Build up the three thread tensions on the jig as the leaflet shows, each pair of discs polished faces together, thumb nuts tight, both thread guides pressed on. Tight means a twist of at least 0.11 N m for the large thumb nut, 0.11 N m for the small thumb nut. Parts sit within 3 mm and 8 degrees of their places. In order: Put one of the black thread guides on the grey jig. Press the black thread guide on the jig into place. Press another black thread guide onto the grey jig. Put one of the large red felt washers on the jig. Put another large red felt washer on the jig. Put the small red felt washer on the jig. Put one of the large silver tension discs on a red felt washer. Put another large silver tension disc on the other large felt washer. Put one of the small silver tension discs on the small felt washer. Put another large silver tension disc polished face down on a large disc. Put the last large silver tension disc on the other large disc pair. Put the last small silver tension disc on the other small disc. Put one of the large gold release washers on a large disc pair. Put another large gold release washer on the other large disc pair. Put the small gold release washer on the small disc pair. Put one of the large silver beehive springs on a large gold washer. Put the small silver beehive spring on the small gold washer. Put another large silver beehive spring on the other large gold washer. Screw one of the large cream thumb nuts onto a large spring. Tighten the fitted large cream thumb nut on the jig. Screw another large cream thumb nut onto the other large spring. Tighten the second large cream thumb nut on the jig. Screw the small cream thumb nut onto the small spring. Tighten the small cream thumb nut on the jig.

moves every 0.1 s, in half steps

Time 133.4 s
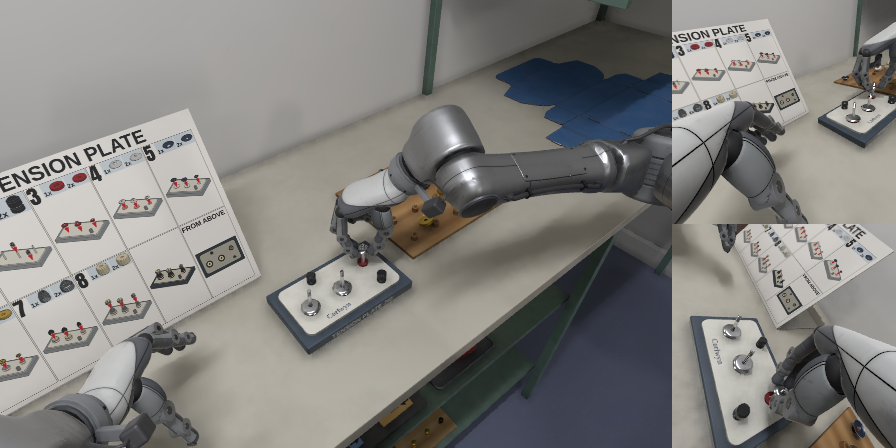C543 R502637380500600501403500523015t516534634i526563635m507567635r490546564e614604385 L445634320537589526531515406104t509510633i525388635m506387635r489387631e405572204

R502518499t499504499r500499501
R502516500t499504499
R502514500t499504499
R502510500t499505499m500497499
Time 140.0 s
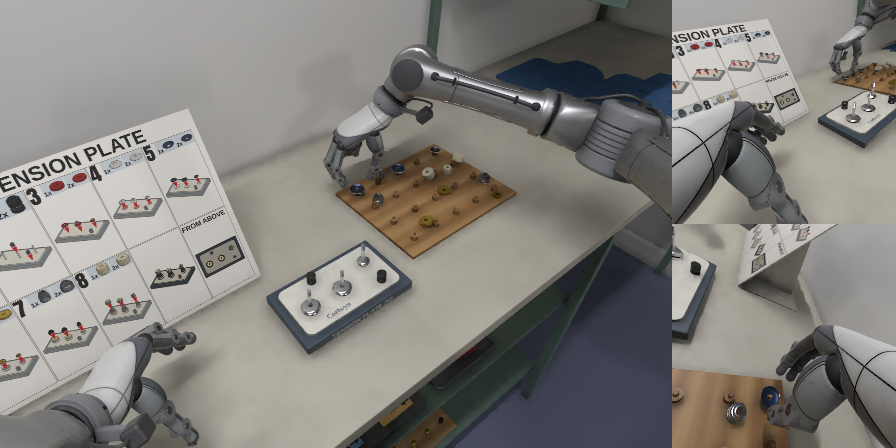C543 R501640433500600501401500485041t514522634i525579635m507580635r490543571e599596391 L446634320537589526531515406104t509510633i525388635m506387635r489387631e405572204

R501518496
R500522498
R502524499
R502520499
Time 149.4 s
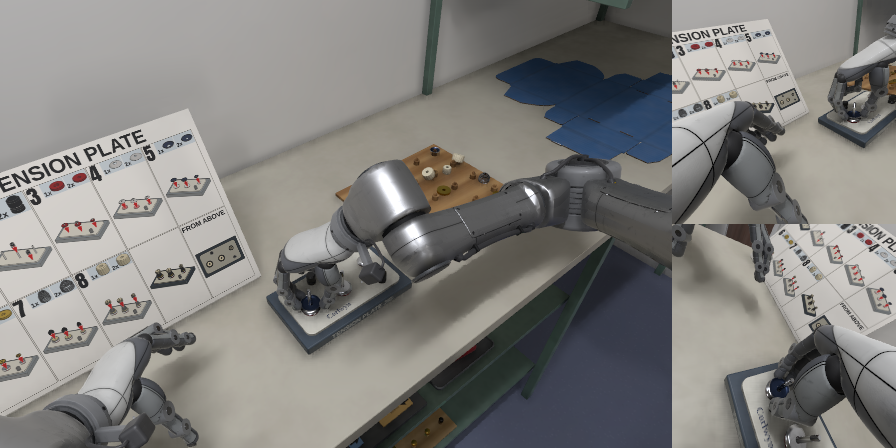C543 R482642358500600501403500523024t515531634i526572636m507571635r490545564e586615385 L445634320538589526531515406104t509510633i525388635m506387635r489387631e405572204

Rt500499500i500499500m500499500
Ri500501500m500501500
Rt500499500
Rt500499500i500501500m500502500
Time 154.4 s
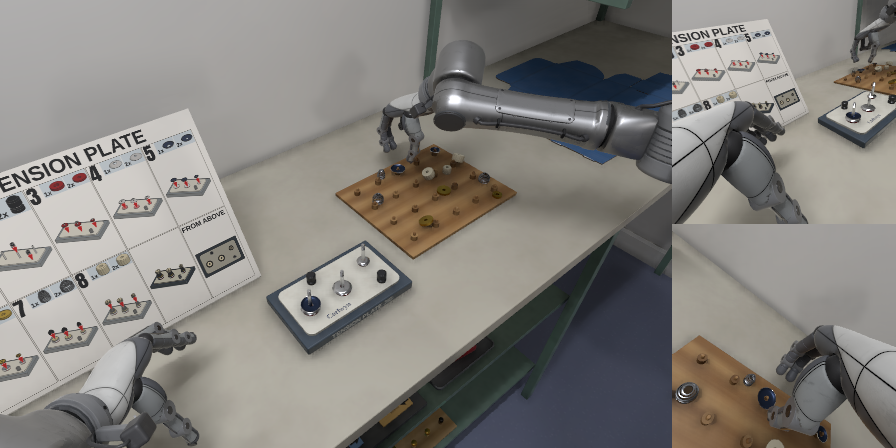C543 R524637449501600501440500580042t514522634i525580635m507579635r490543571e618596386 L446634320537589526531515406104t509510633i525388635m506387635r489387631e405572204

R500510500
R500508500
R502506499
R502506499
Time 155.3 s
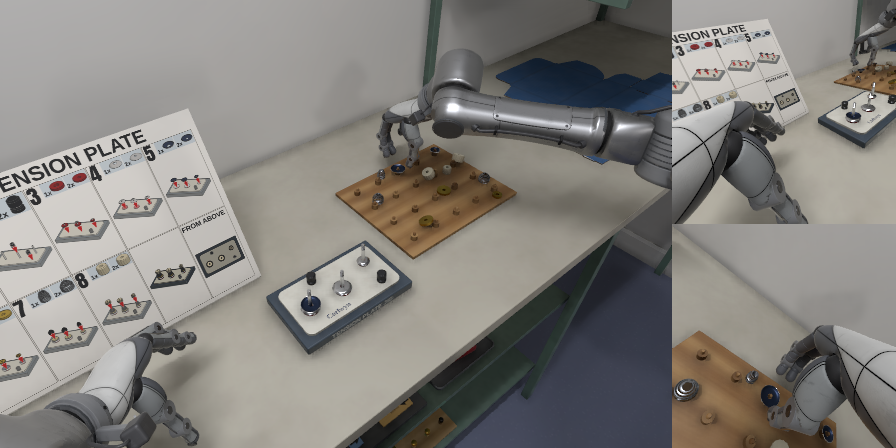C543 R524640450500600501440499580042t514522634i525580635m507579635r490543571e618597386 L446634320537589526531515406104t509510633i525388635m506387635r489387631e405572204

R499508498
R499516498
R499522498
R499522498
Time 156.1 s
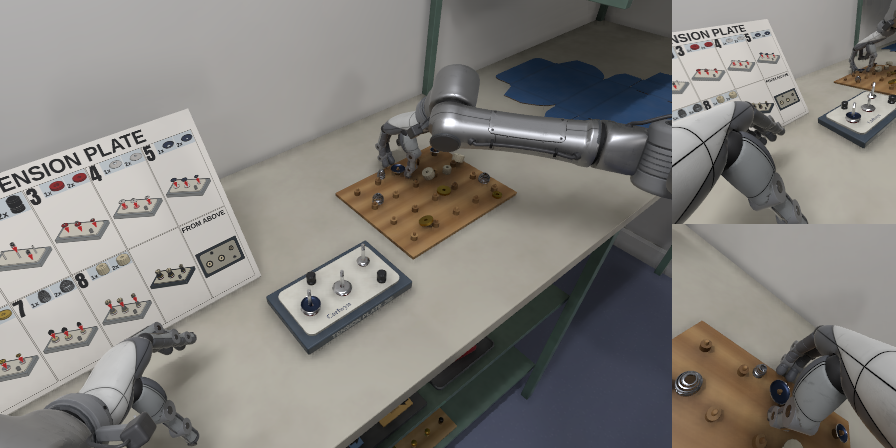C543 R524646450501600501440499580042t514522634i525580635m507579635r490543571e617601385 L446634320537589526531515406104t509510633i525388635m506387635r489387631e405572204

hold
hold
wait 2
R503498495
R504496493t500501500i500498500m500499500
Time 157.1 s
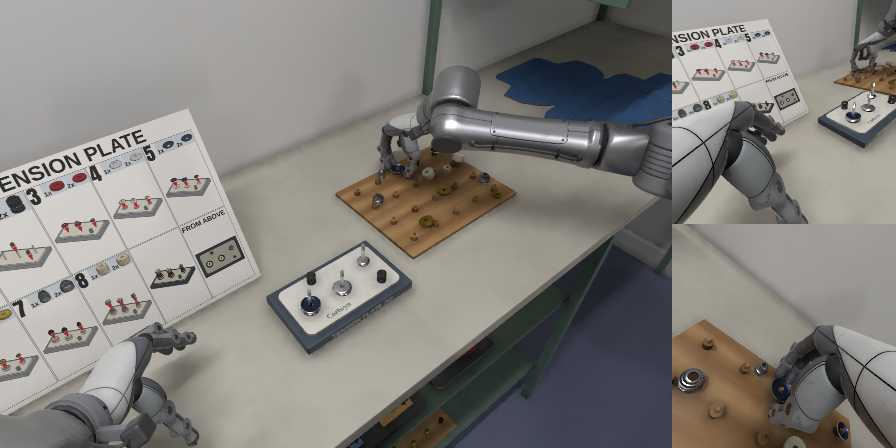C543 R524646449500600501440499580033t514525634i525575635m507574635r490543571e618601385 L446634320537589526531515406104t509510633i525388635m506387635r489387631e405572204

Rt500503500i500495500m500495500
Rt500503500i500495500m500495500
Rt500503500i500495500m500501500
Rt501503501i500499500m500501500
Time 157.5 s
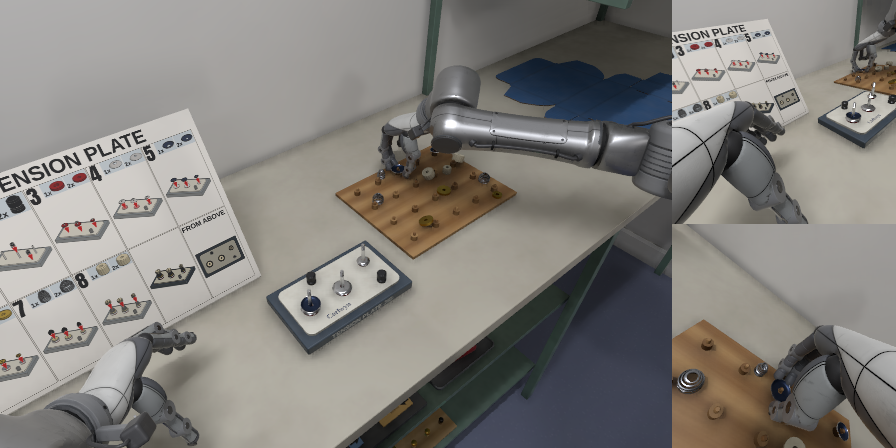C543 R524646449500600501440499580027t515528634i525570636m507571636r490543571e618601385 L446634320537589526531515406104t509510633i525388635m506387635r489387631e405572204

Rt500503499i500498499m500497499r500501499
Rt500503499r500501497
Rt500504499i500495499m500495499r500500497
Rr500500497
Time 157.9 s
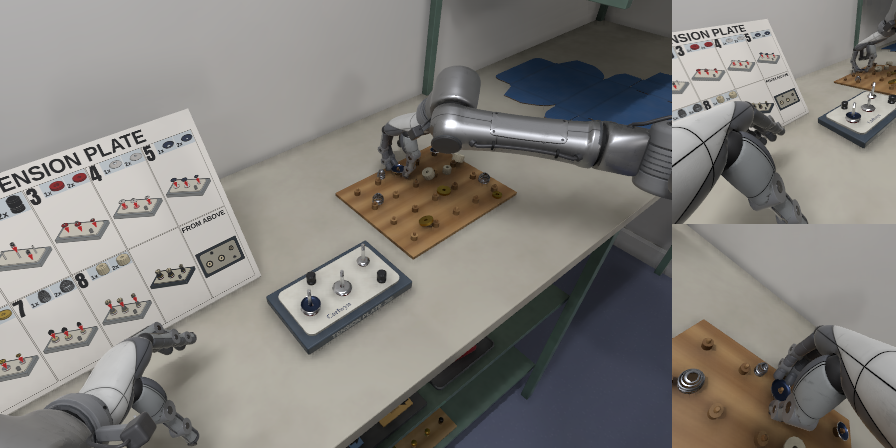C543 R524646449500600501440499580026t515528634i526570635m507571635r490544569e618601385 L446634320537589526531515406104t509510633i525388635m506387635r489387631e405572204

Rt500505499r500500497
Ri499497499
R502496499
R502482499
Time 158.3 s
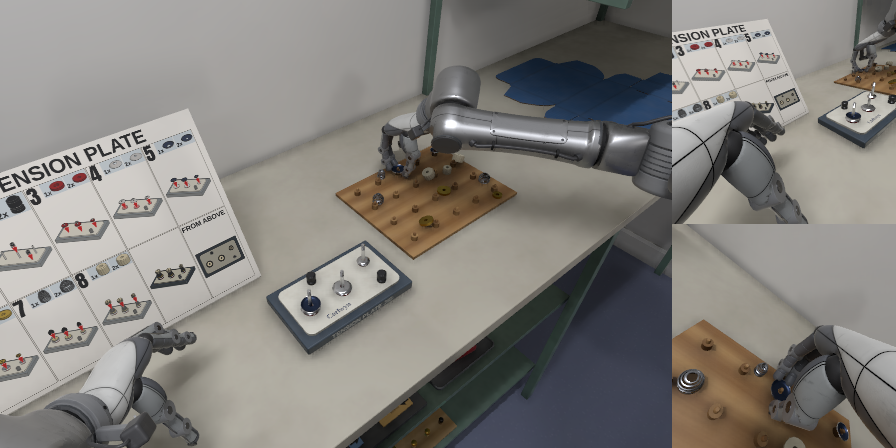C543 R524646449500600501440499580025t515528634i526569636m507570636r490544566e618601385 L446634320537589526531515406104t509510633i525388635m506387635r489387631e405572204

R500462498
R501440496
R499426496
R498418491
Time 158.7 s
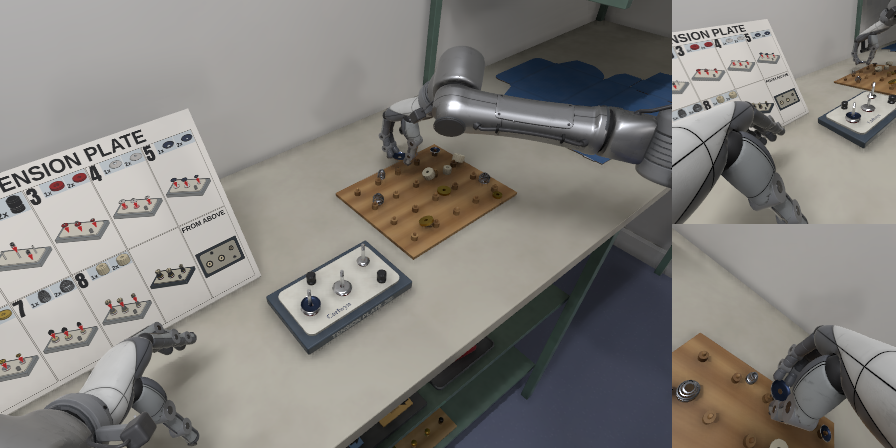C543 R524636449500600501440499580025t515528634i526569635m507570636r490544566e618596386 L446634320537589526531515406104t509510633i525388635m506387635r489387631e405572204

R495422486
R491440467498494500500
R485462449498486500500
R481480434500482500500
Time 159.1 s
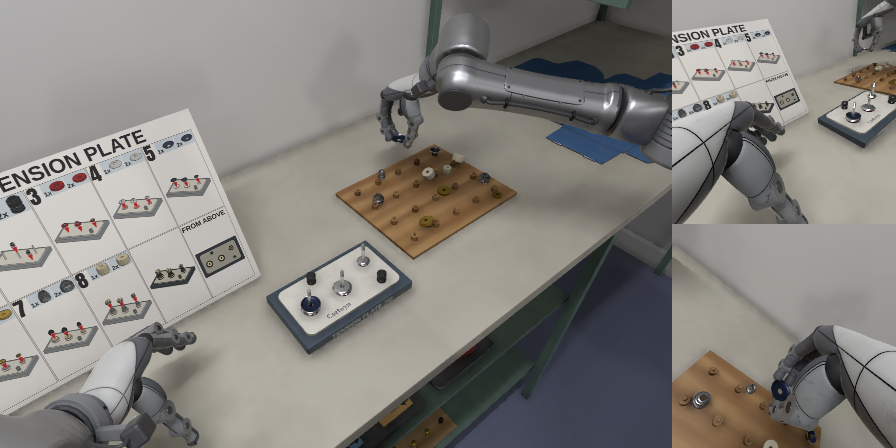C543 R523624445501600501438500578025t515528634i526569635m507570636r490544566e619591387 L446634320537589526531515406104t509510633i525388635m506387635r489387631e405572204

R476494427500482500500t501506499r499501499
R473498424500482500500t501507499
R473498422498480500500t501507499r500501498e498500501
R474496418498480500500
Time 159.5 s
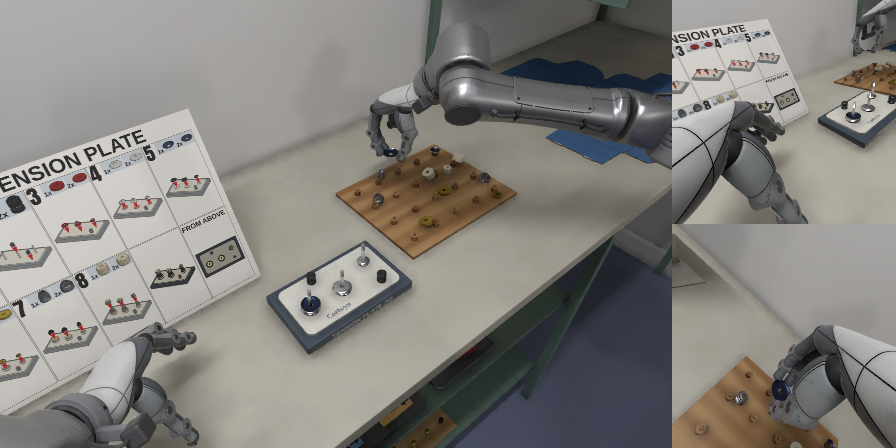C543 R517623428500600502427499568025t515528634i526569635m507570636r489545565e620591387 L446634320537589526531515406104t509510633i525388635m506387635r489387631e405572204

R474496418498482500500t501506499
R474498420498482500500
R471500423498482500500
R469500423500480500500
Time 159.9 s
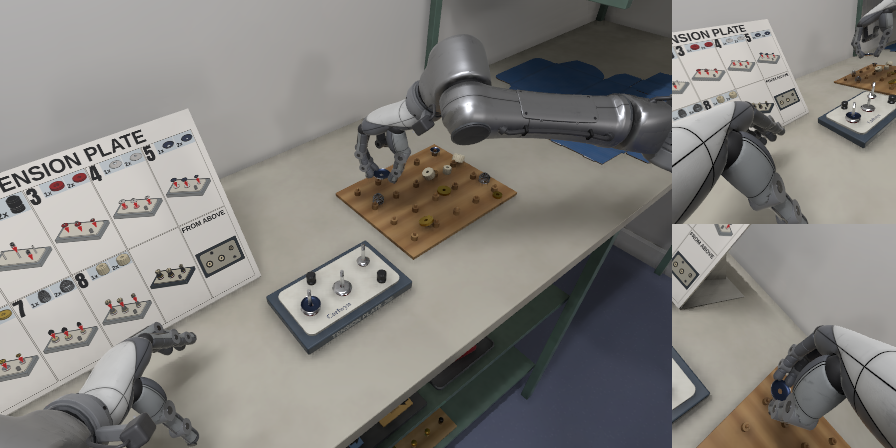C543 R511623412501600501419500558025t515528634i526569635m507570636r489545564e619592387 L446634320537589526531515406104t509510633i525388635m506387635r489387631e405572204

R467500422500480500500
R469500423498482501500
R471500423498482501500
R472500426500482500500
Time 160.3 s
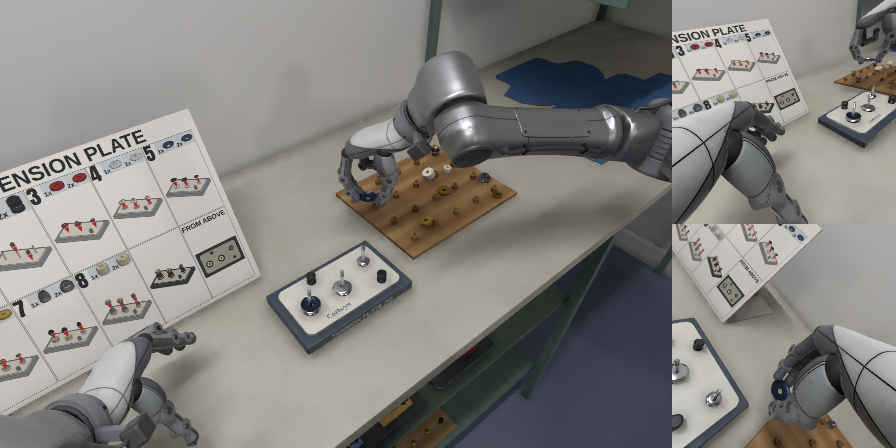C543 R505623398500600501412500548025t515528634i526569635m507570636r489545564e614595388 L445634320537589526531515406104t509510633i525388635m506387635r489387631e405572204

R472498426500480500500t501505499
R472496426498480500500t501506499
R473496424498482500500
R472496426500480500500t501505499r500500501
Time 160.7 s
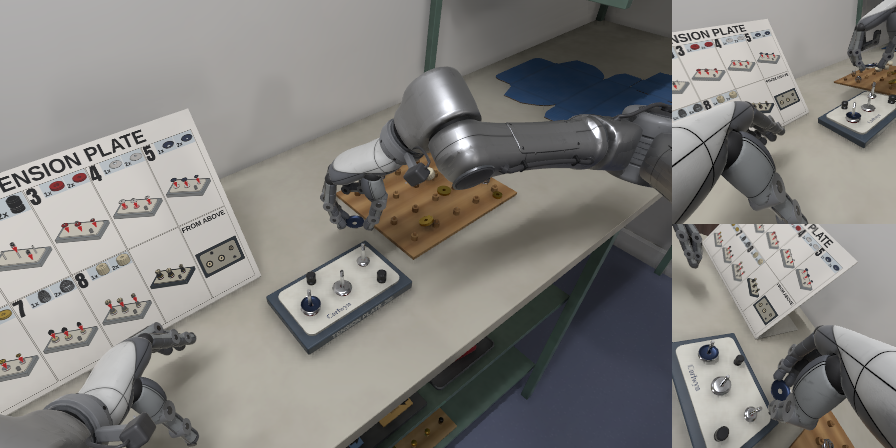C543 R498623381500600501406500534025t515528634i526569635m507570636r489545564e606598389 L445634320537589526531515406104t509510633i525388635m506387635r489387631e405572204

R474498428500480500500
R478508437500484500500
R485518451498490501500
R496524472
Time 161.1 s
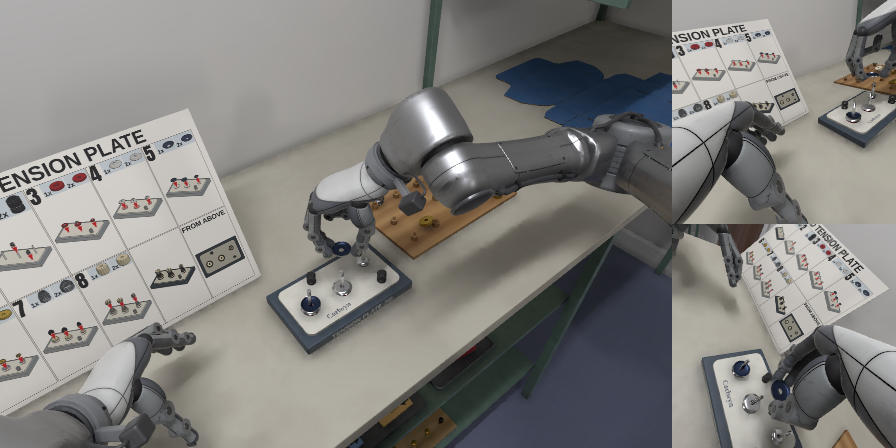C543 R493625368500600502403500524025t515528634i526569635m507570636r489545565e599601389 L445634320537589526531515406104t509510633i525388635m506387635r489387631e405572204

R502526490
R504522499500500500500
R504516501
R504512499
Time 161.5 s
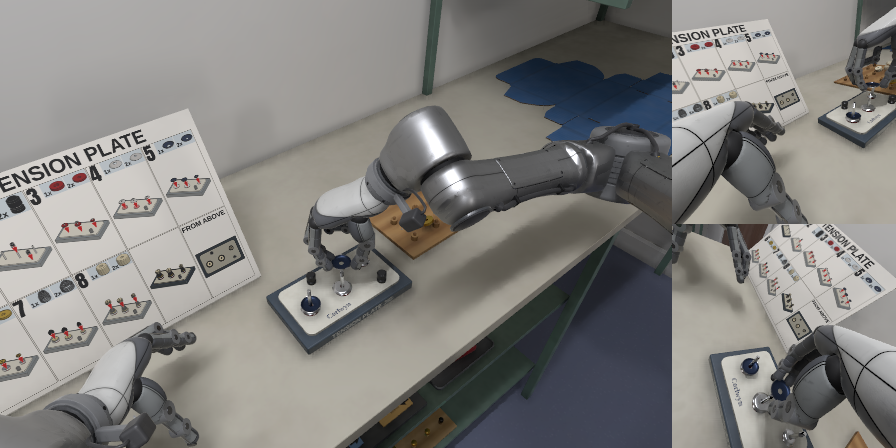C543 R493629367500600501403500523025t515528634i526569635m507570636r489545565e600605388 L445634320537589526531515406104t509510633i525388635m506387635r489387631e405572204

R502512499
R502510499
R502508499
R502504499
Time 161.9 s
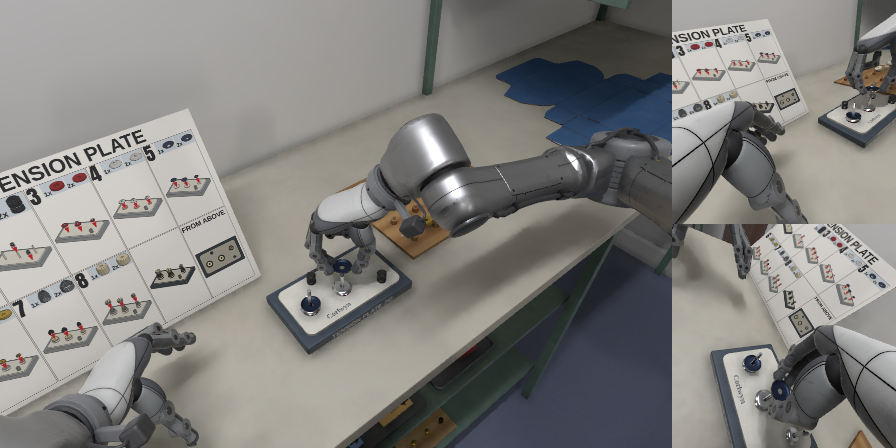C543 R494632367500600501403500523025t515528634i526569635m507570636r489545565e600606387 L445634320537589526531515406104t509510633i525388635m506387635r489387631e405572204

hold
hold
R500500498
R501502496
R501504496
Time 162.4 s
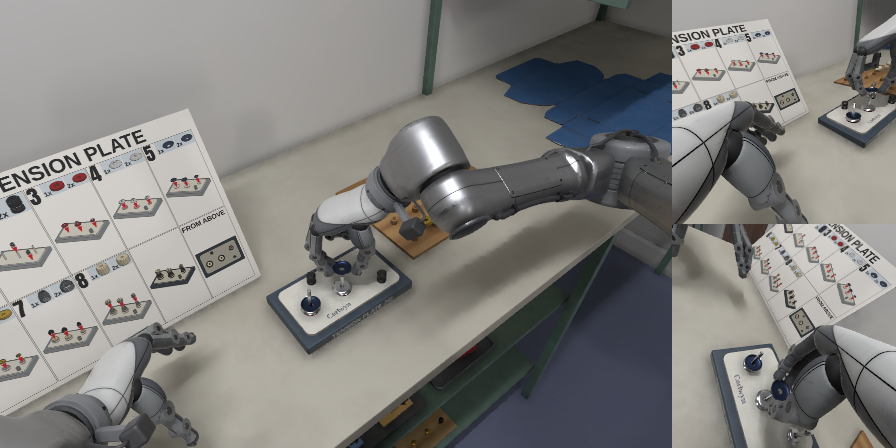C543 R494633367500600501403500523025t515528634i526569635m507570636r489545565e600607387 L445634320537589526531515406104t509510633i525388635m506387635r489387631e405572204

R502504499
R502506500
R502506500
R500504498
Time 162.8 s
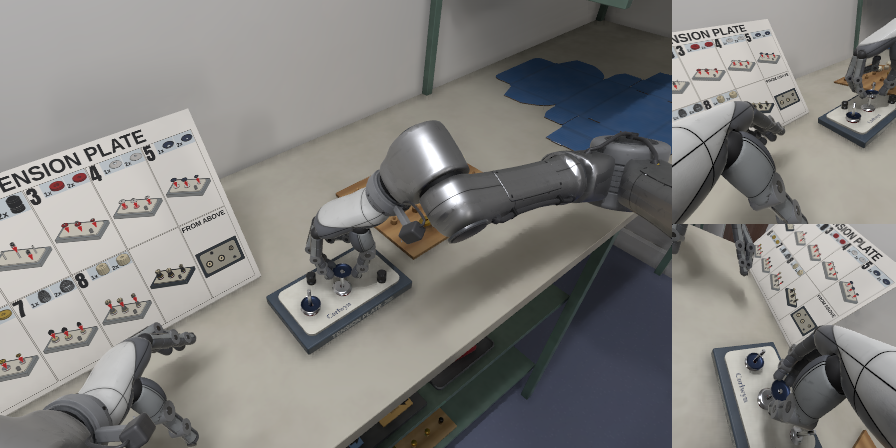C543 R494634367500600501403500523025t515528634i526569635m507570636r489545565e601607387 L445634320537589526531515406104t509510633i525388635m506387635r489387631e405572204

R500502498
R500502500
R500502500
hold
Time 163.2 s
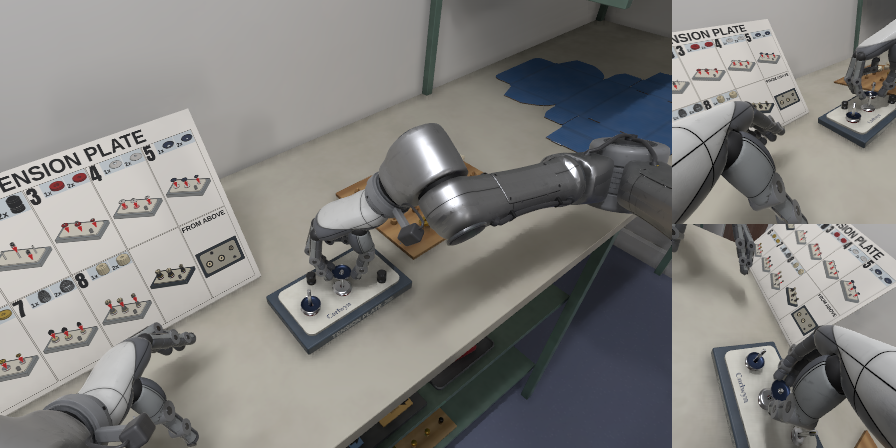C543 R493635367500600501403500523025t515528634i526569635m507570636r489545565e600608387 L445634320537589526531515406104t509510633i525388635m506387635r489387631e405572204

hold
hold
R504502499
R504504499
R504510499
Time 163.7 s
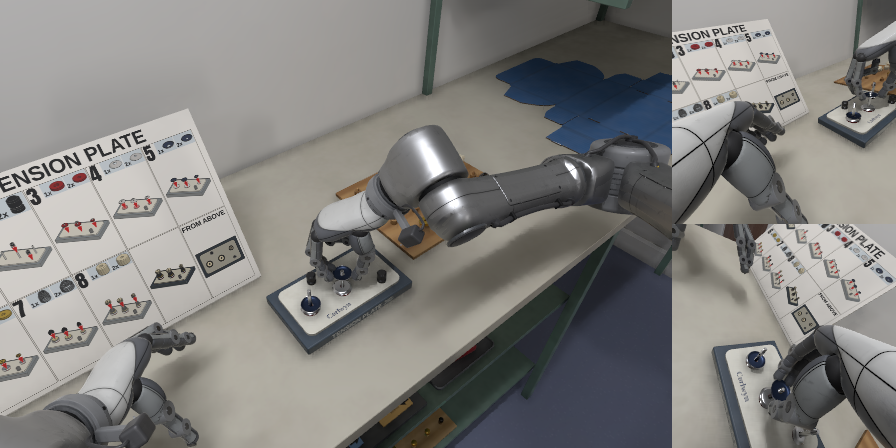C543 R493635367500600501403500523025t515528634i526569635m507570636r489545565e601608386 L445634320537589526531515406104t509510633i525388635m506387635r489387631e405572204

R502514499
R502518499
R502518499
R502516499
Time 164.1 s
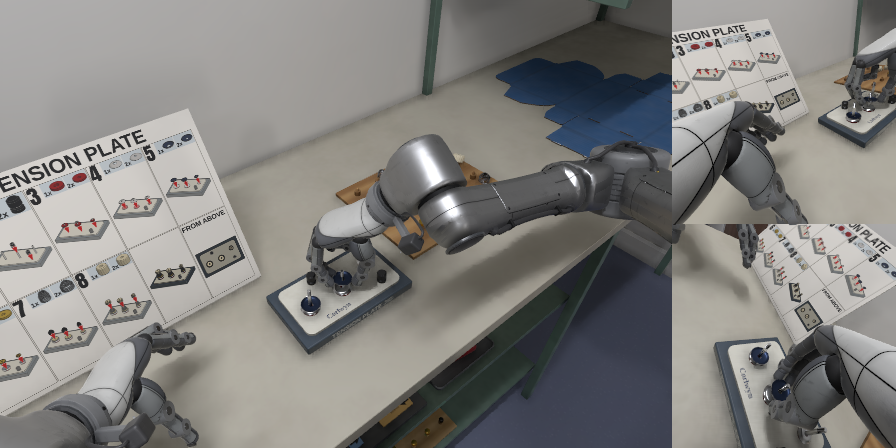C543 R494639367500600501403500523025t515528634i526569635m507570635r489545565e602611385 L445634320537589526531515406104t509510633i525388635m506387635r489387631e405572204

R500512498
R500508498
R500506498
hold
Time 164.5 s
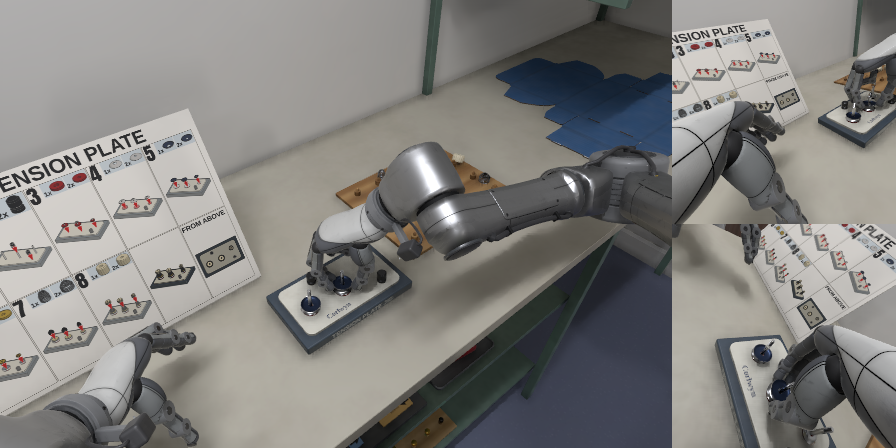C543 R493641367500600501403500523025t515528634i526569635m507570635r489545565e602612385 L445634320537589526531515406104t509510633i525388635m506387635r489387631e405572204

hold
hold
Rt500503500i500499500m500499500
Rt500499500i500499500m500499500
Ri500501500m500501500
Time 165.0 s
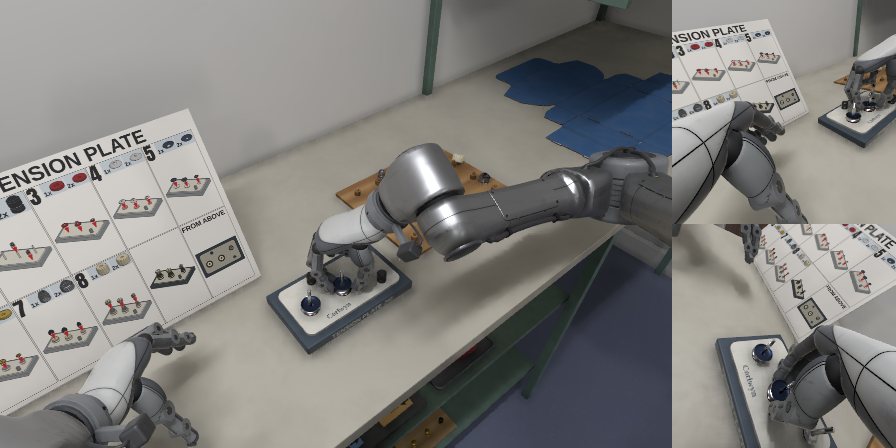C543 R493642367500600501403500523026t515528634i526569635m507570636r489545565e602612385 L445634320537589526531515406104t509510633i525388635m506387635r489387631e405572204

hold
Rt500499500i500502500m500502500
Ri500502500
Rt499495500i500505500m500505500
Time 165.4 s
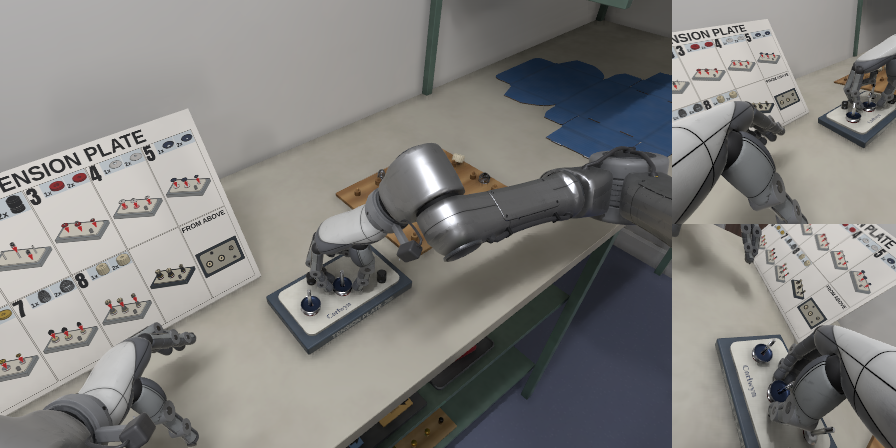C543 R493642367500600501403500523029t515526634i526571635m507572636r489545565e602612385 L445634320537589526531515406104t509510633i525388635m506387635r489387631e405572204

Rt499495500i500508500m500507500r500499503
Rt499497500r500499505
Rm500506500r500499505
hold
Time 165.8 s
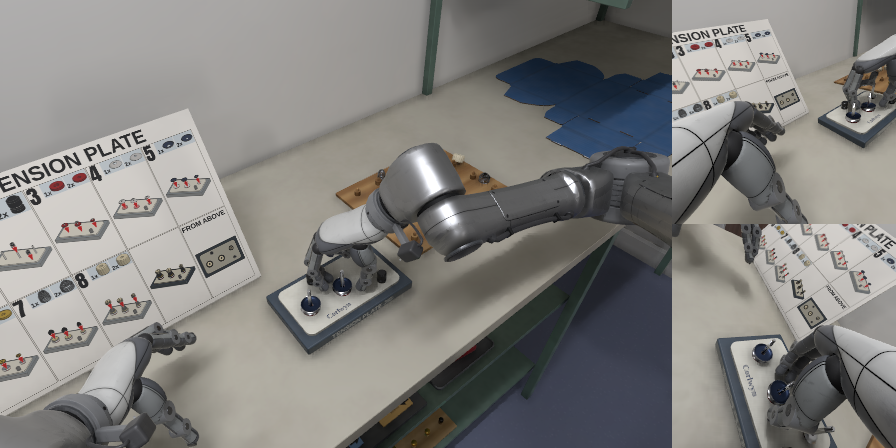C543 R494641366500600501403500523039t514522634i526579636m507576635r489544569e602612385 L446634320537589526531515406104t509510633i525388635m506387635r489387631e405572204

Rm500506500r500500502
hold
Rm499506501
Rm499507501
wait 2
R500484500m500506502
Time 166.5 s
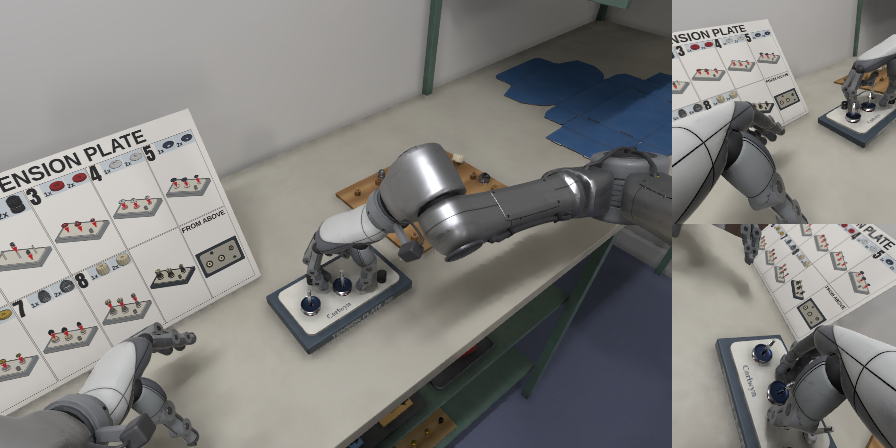C543 R494641366500600501403499523041t514522634i526579636m506579635r489544571e602612385 L446634320537589526531515406104t509510633i525388635m506387635r489387631e405572204

R498466500m501506502
R500444500m501500501
R503430503m501496499
R512428517500502500500
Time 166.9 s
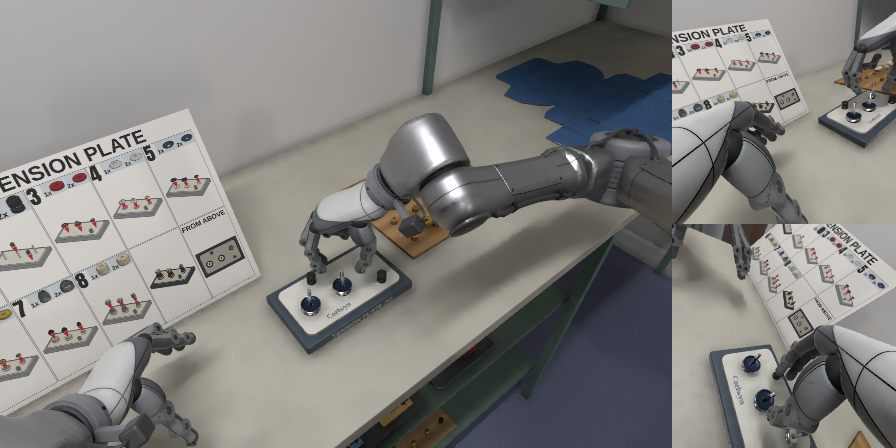C543 R493630367500600501403499523042t514522634i526579636m507581636r489544571e600606388 L445634320538589526531515406104t509510633i525388635m506387635r489387631e405572204

R519440531500504500500t500503500i500498500m500497499
R531462551500508500500t501504500i500496500m500495500
R543482564500512500500t500504499i500498499m500498499
R545494570500512500500t500506498i500497499m500497499r500500497
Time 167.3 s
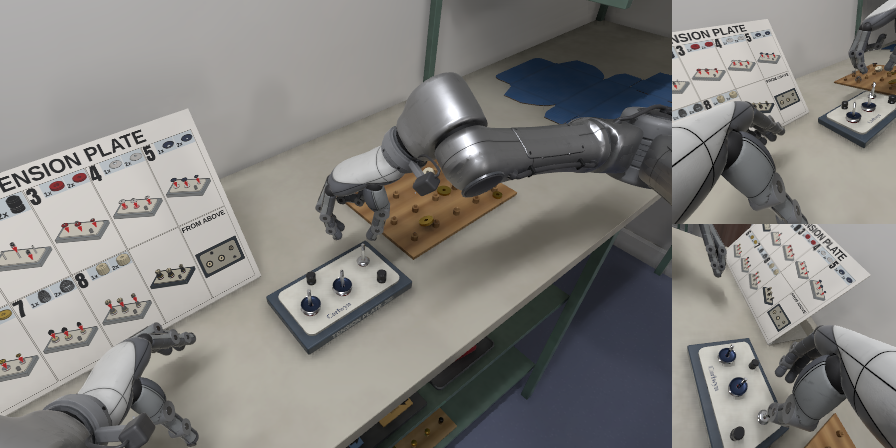C543 R499623376500600501404499528035t514525634i526576635m507577635r489544571e607598389 L445634320538589526531515406104t509510633i525388635m506387635r489387631e405572204

R543498572500512500500t500501500i500499500m500498500r500499500
R538498573500510500500t500502500i500499500
R538498573500510500500t500503500i500498500m500498500r500500498
R537498570500512498500t500499500i500500501m499500500r500500501
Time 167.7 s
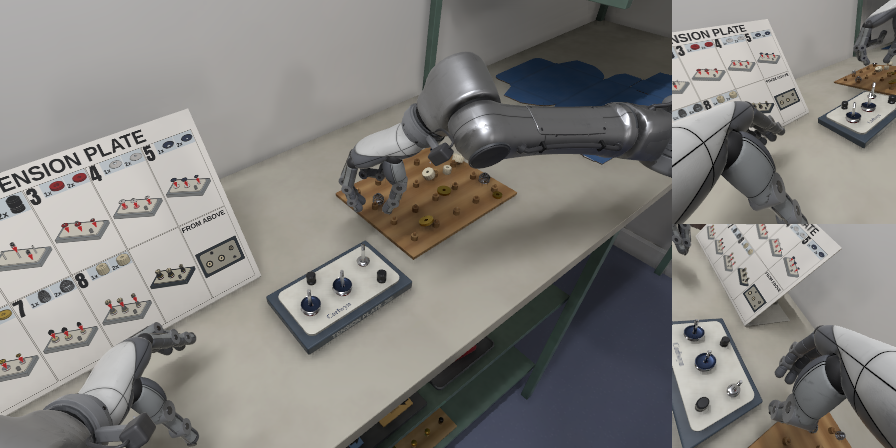C543 R507623392500600500406500535030t515528634i526574635m507575635r489543570e618593387 L445634320538589526531515406104t509510633i525388635m506387635r489387631e405572204

R537496568502512500500e532474493
R537496568502510500500i500501500
R539496571502510500500
R537498570500512500500m501500500
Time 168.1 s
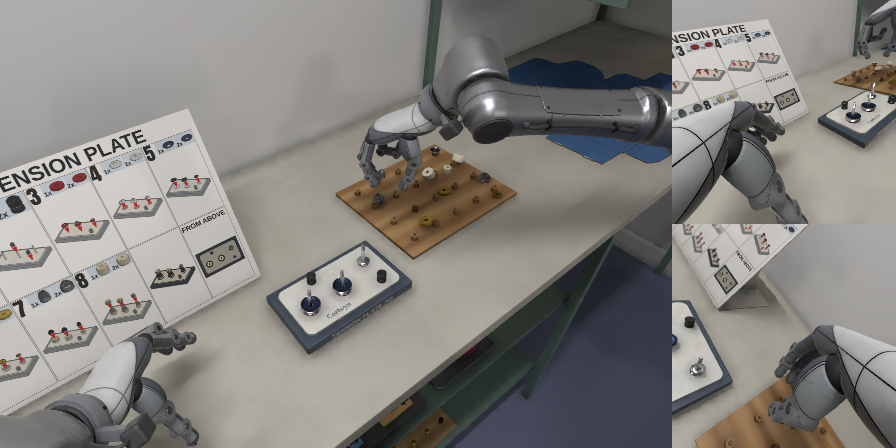C543 R516622409500600501410500543032t515527634i526575635m506575635r489543571e625588385 L446634320537589526531515406104t509510633i525388635m506387635r489387631e405572204

R537500570500512500500
R537500568500512500500
R535498568502510500500
R538496566502510500500
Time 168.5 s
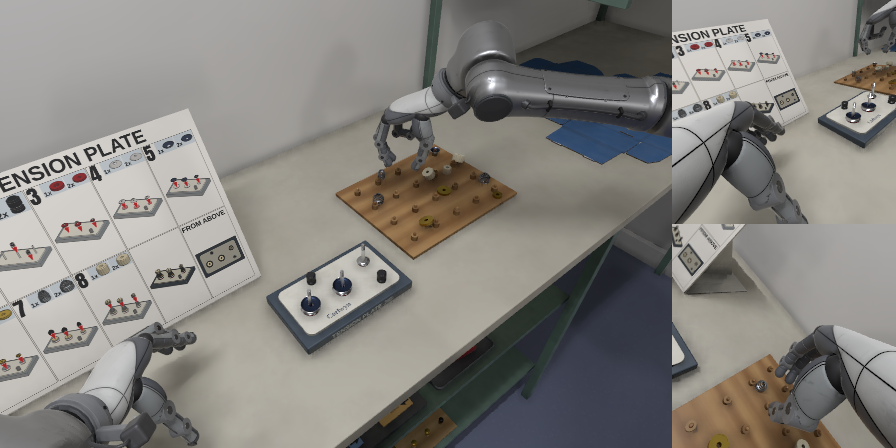C543 R523623423500600500414500550032t515527634i526575635m507575635r489543571e629585384 L446634320537589526531515406104t509510633i525388635m506387635r489387631e405572204

R542496567502512499500
R541498569502512499500
R541500569500510500500
R541502569500510500500
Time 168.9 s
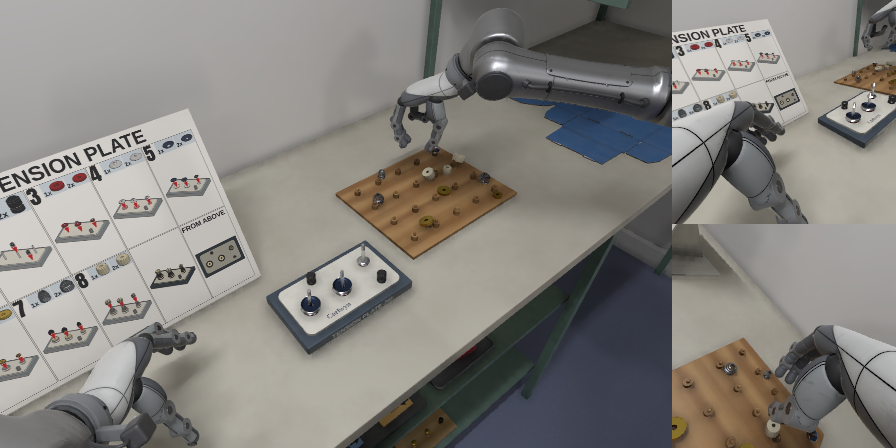C543 R532623438500600500418500557032t515527634i526575635m507575635r489543571e631583383 L446634320537589526531515406104t509510633i525388635m506387635r489387631e405572204

R541502569502512500500
R539498569502512500500
R538496566502512499500
R538496566502510499500
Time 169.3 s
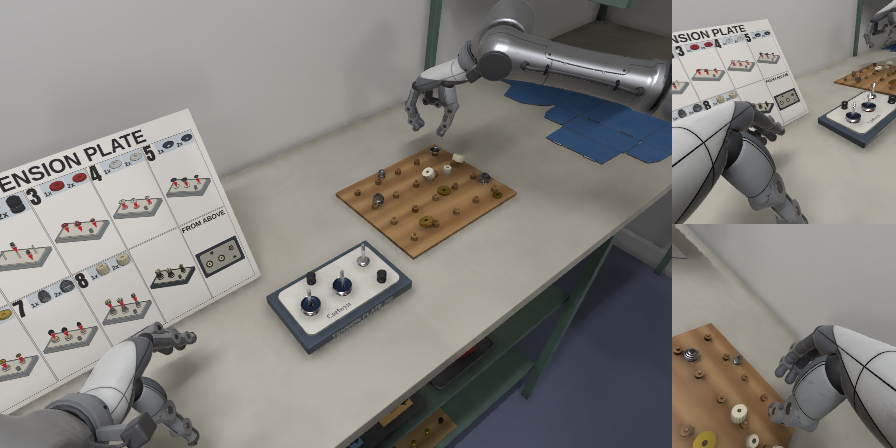C543 R540623453500600500423500563032t515527634i526575635m507575635r489543571e630583384 L446634320537589526531515406104t509510633i525388635m506387635r489387631e405572204

R538502566502510500500
R537514562502510500500
R533530553502510499500
R521544532
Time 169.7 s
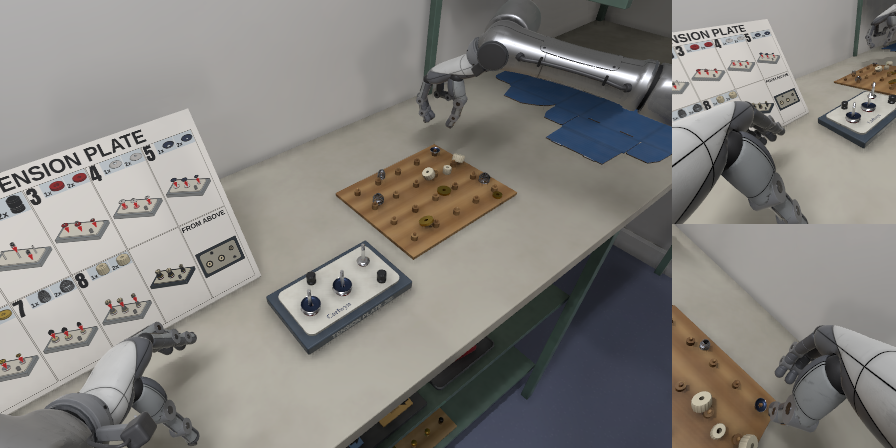C543 R546626464500600500426500568032t515527634i526575635m507575635r489543571e627585385 L446634320537589526531515406104t509510633i525388635m506387635r489387631e405572204

R509548512
R500544500
R499532496
R499522496
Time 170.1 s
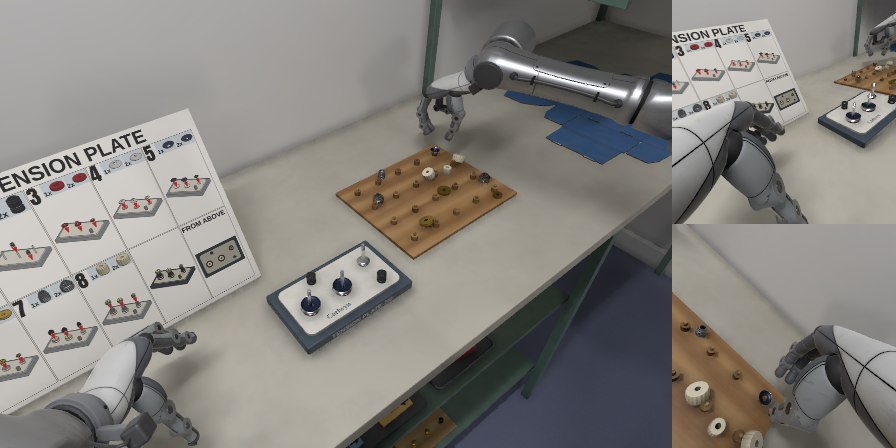C543 R547635466501600501427500568032t515527634i526575635m507575635r489543571e627589385 L446634320537589526531515406104t509510633i525388635m506387635r489387631e405572204

R499516496
R497512497
R499510498
R499508498
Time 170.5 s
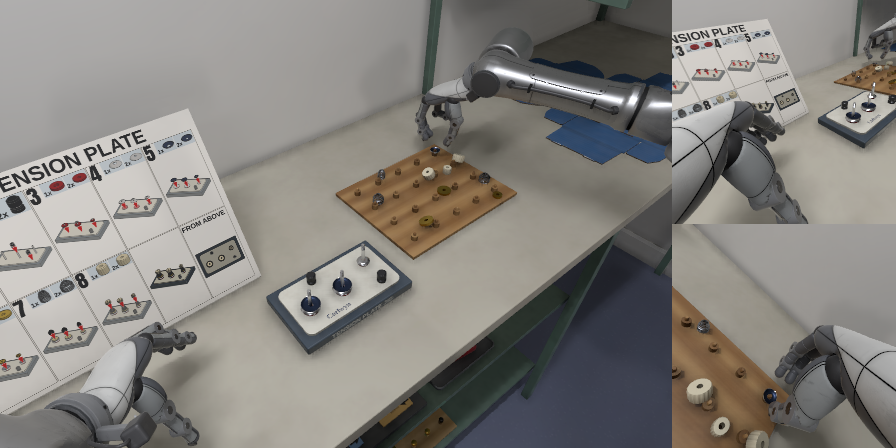C543 R547639466501600501427500568032t515527634i526575635m507575635r489543571e626591385 L446634320537589526531515406104t509510633i525388635m506387635r489387631e405572204

R500504498
R500502498
hold
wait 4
R499494496
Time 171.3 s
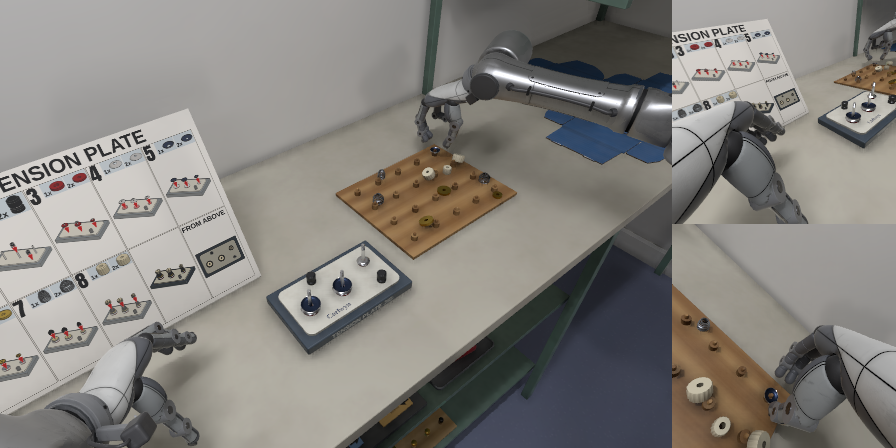C543 R547640466501600501427500568032t515527634i526575635m507575635r489543571e626592384 L446634320537589526531515406104t509510633i525388635m506387635r489387631e405572204

hold
hold
R500498498
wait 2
R499500498
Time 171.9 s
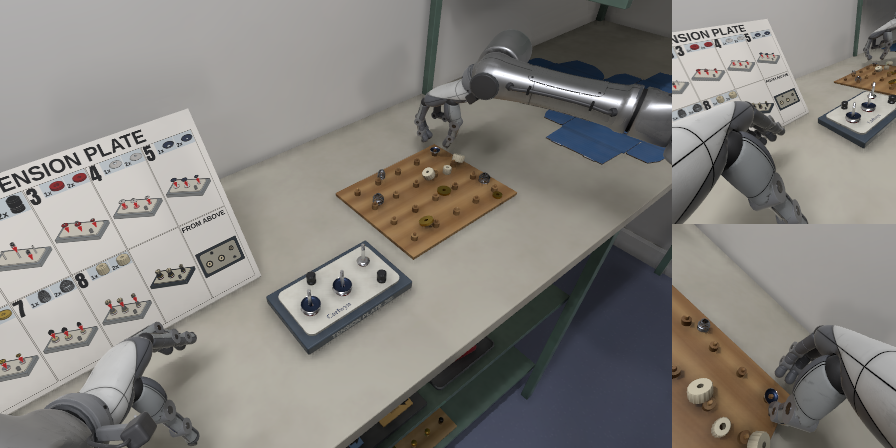C543 R547640466501600501427500568032t515527634i526575635m507575635r489543571e626591384 L446634320537589526531515406104t509510633i525388635m506387635r489387631e405572204

R499506498
R499514496
R501520496
R500522498
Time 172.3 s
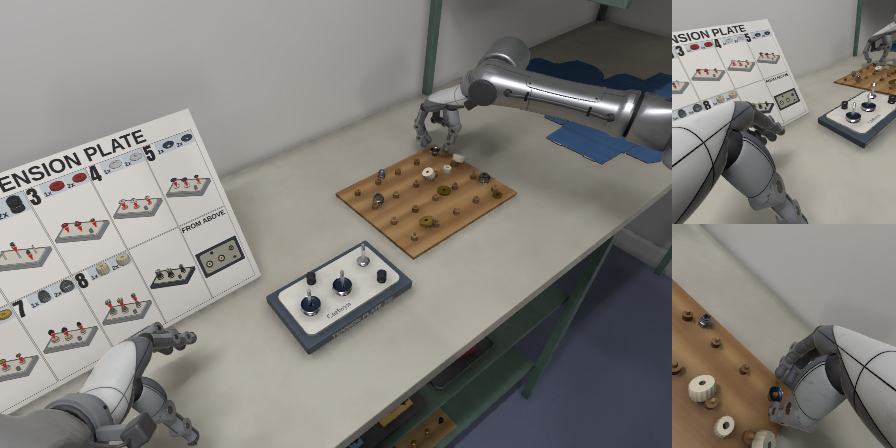C543 R546643466501600501427500568032t515527634i526575635m507575635r489543571e626593384 L446634320537589526531515406104t509510633i525388635m506387635r489387631e405572204

R500520498
R500514498
R500508498
hold
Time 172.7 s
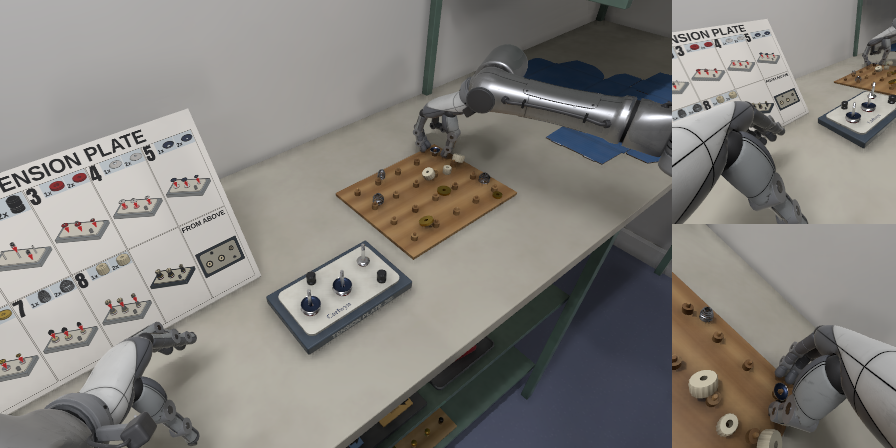C543 R546646466501600501427500568032t515527634i526575635m507575635r489543571e625595384 L446634320537589526531515406104t509510633i525388635m506387635r489387631e405572204

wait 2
R503496497
R503494497i500499500m500499500
R503494497t501504500i500496500m500496500
hold
